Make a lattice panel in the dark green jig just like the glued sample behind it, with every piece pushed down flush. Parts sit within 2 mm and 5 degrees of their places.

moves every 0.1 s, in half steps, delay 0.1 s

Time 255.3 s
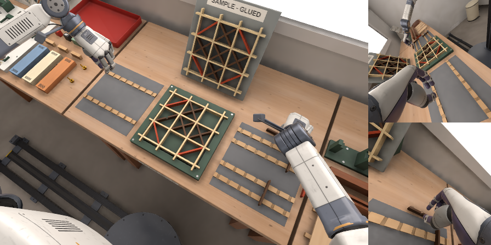C563 R575677325504600506562493578005t515533625i516561626m506543574r490540566l478539559e563603223 L420652381500600500414500550016t515469624i524438625m506438625r490460566l479461559e345608338

R504518496
R500520500
R500520500
R500516502
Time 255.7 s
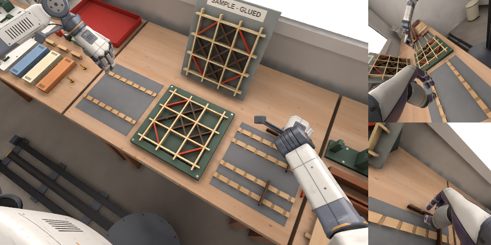C563 R575681324503600506563493577005t515533625i516561626m506543574r490540566l478539559e563605224 L420652381500600500414500550016t515469624i524438625m506438625r490460566l479461559e345608338

R500510500
hold
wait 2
Rt500506500i500494500
hold
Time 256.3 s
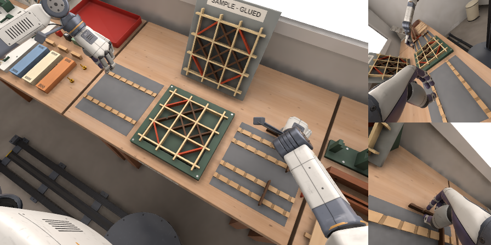C563 R575682324503600506563493577005t515533625i516561626m506543574r490540566l478539559e563606224 L420652381500600500414500550016t515469624i524438625m506438625r490460566l479461559e345608338

Rt500506500i501493500
Rt500506499i501494499
Rt500504498i501495498
R500502500t500508497i501491497m500500498r500501498l501500499
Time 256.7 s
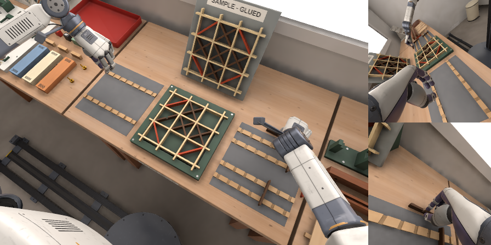C563 R575682324503600506563493577000t515538625i516555626m506543574r490540566l478539559e563606224 L420652381500600500414500550016t515469624i524438625m506438625r490460566l479461559e345608338

Rt501511496i502488495m500500497r500500497l501500497
Rm500500497
Rt502512496i502489496m500500497r500500497
Rm500500497l501500499
